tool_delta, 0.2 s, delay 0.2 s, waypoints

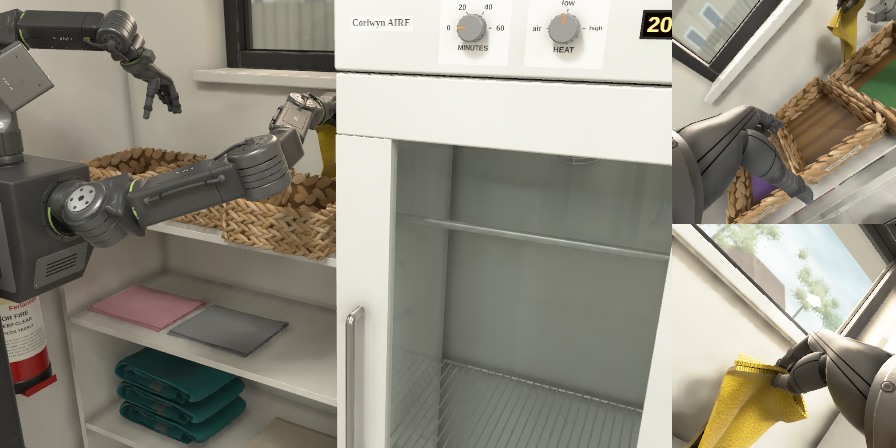R 1 246 1530, 36 66 66, 32 -75 58, 0, tips 13 31 106, 20 44 106, 3 42 106, -10 38 102, -23 39 92. L -396 212 1447, 0 100 0, -48 0 -88, 81, tips 13 10 103, 18 -89 104, 3 -90 105, -11 -90 102, -24 -88 86. Camera 1685, 0 32 95, 100 1 0

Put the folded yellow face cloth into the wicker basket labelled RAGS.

R500440501513500500500t502524490i497486495m501493497r499500499 L500500500500500500500
